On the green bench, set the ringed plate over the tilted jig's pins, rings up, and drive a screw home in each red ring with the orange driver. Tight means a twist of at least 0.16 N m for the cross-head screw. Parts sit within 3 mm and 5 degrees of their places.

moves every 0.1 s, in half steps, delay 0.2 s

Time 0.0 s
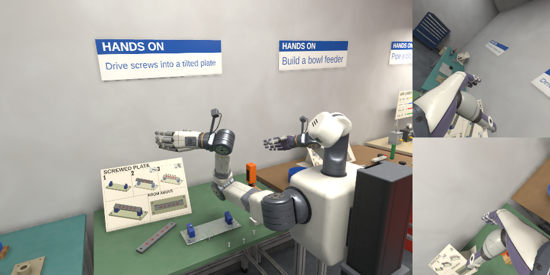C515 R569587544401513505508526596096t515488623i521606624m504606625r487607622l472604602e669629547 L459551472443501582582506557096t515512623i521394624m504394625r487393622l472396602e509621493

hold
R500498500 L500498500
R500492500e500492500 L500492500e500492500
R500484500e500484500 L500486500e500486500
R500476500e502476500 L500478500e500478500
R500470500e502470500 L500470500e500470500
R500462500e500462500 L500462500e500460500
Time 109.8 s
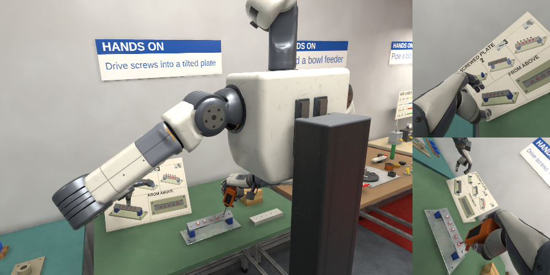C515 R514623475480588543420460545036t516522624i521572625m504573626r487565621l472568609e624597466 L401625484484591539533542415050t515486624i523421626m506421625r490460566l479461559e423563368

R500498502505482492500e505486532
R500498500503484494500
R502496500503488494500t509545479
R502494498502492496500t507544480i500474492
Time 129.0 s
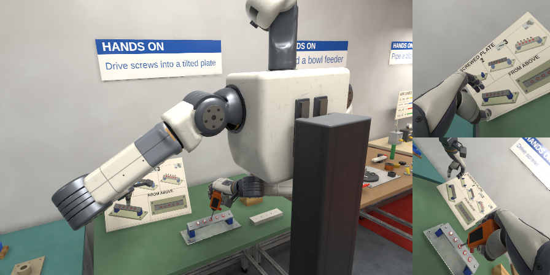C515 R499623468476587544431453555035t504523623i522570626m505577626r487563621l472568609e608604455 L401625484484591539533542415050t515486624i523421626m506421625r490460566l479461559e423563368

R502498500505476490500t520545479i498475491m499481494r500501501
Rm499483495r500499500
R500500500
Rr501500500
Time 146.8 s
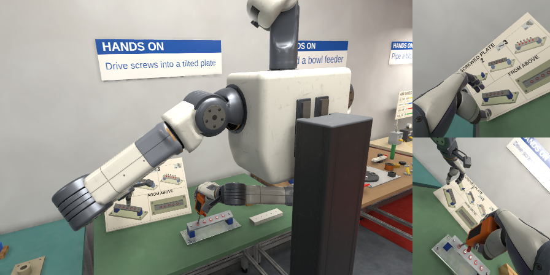C515 R484623460476586545443450565036t512523624i522572626m503575626r488562621l472568609e590606444 L402624484484590540533543416050t515486624i523421626m506421625r490460566l479461559e423563368

hold
Rr500498500
R499518512500502498500
hold
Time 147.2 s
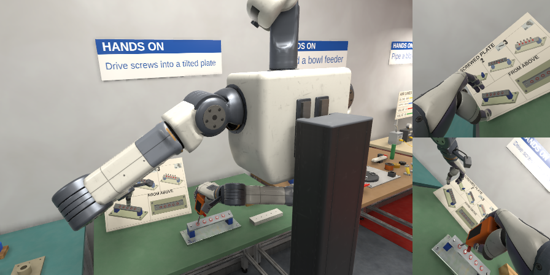C515 R484623460476586545443450565036t513523624i522573626m503575626r488563621l472568609e590606444 L402624484484590540533543416050t515486624i523421626m506421625r490460566l479461559e423563368

R499518512r500503501
hold
hold
R499518512500502500500r500501500
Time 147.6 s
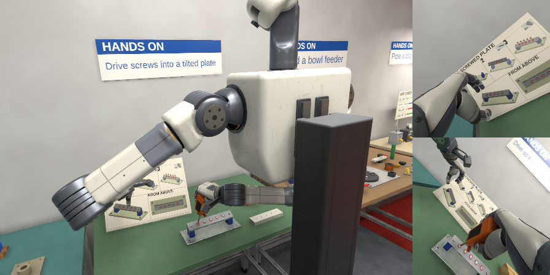C515 R484623461476586545443450566036t513523624i522573626m503575626r488563621l472568609e590606443 L402624484484590540533543416050t515486624i523421626m506421625r490460566l479461559e423563368

Rr500499500
R499518512
R497518512
Rm501483494r500502500
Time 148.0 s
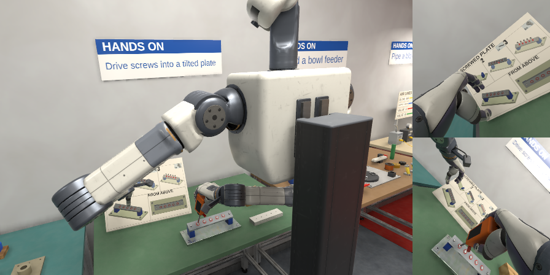C515 R484623461476586545444450566036t513523624i522573626m503575626r488563621l472568609e590606443 L402624484484590540533543416050t515486624i523421626m506421625r490460566l479461559e423563368

hold
R499518514
Rt506542482r501497499
R501518514t512541483m500480494r501493498
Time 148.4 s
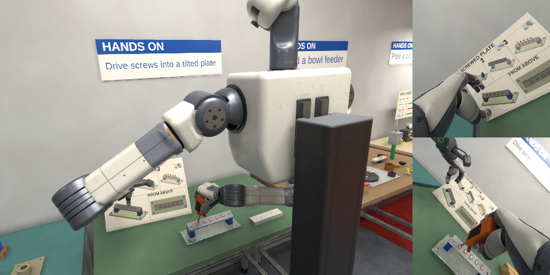C515 R484624461476586545444450566036t513523624i522573626m503575626r488564621l472568609e590606443 L402624484484590540533543416050t515486624i523421626m506421625r490460566l479461559e423563368

R498500504500500500500t518541483i498478493m499479493
Rt523542483i498481494m498479493
Rt526543482r501492497
Rt527544482
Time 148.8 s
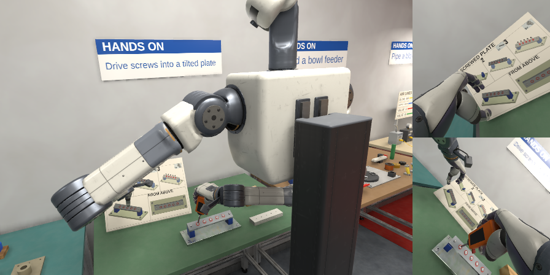C515 R483624461476586546442450564034t498524622i523568625m506577626r488566622l472568609e590606444 L401625484484591540533543416050t515486624i523421626m506421625r490460566l479461559e423563368

Rt528544481
hold
R502502502502494496500t529545480
R504500502503480490500
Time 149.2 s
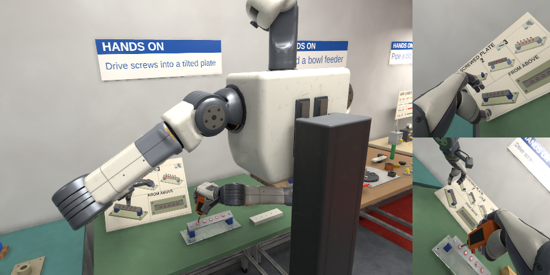C515 R483624461476586545442450564034t500523622i523567625m506577625r488565621l472568609e590606444 L401624484484591539533542416050t515486624i523421626m506421625r490460566l479461559e423563368

R506500501505470486500
R506500501507468485500
R504500502509468485500t523545479i497479493r500497499
R504498502507468485500t521545479i497477492m498480494r500501501e515492553
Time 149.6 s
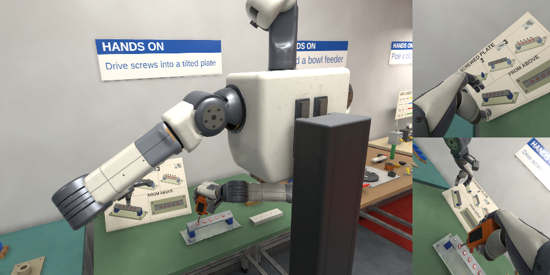C515 R484624461476587544430453554035t506522623i523570625m505576625r488563620l472568609e593605449 L401625484484591539533542415050t515486624i523421626m506421625r490460566l479461559e423563368

R502498500505478492500
Rt516545479i498475492m499482494r499504501
Rt514545479m500484495
hold
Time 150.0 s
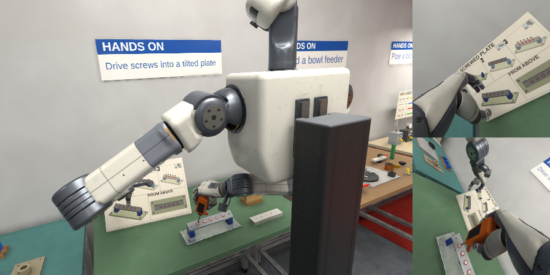C515 R485624461475587543415459534036t516522624i522572625m503574625r488562621l472568609e596604459 L401625484484591539533542415050t515486624i523421626m506421625r490460566l479461559e423563368

R500498500t513545479r500497499
R500498500500500500500
R500498502502492496500
R502498502501486494500t512545480r500500501
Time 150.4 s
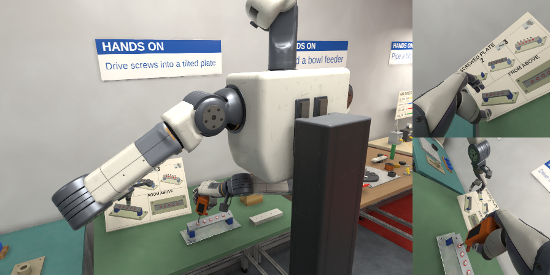C515 R485624461475587543415459533036t516522624i522572626m503574626r487564621l472568609e596604459 L401625484484591539533542415050t515486624i523421626m506421625r490460566l479461559e423563368

R502498502503484494500
R502498500503484494500t508544480m501485495r500503501
R502496498501488494500r500504501
R502494496500492496500t504544480
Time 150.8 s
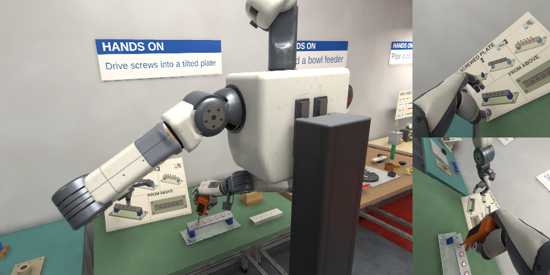C515 R485623461475587543411462525035t520522624i522573626m502573625r488562621l472568609e597603463 L401625484484591539533542415050t515486624i523421626m506421625r490460566l479461559e423563368

R502490496500494498500r500499500
R501490494502494500500
Rt501544480m501487495
R500496496500500500500r500501500
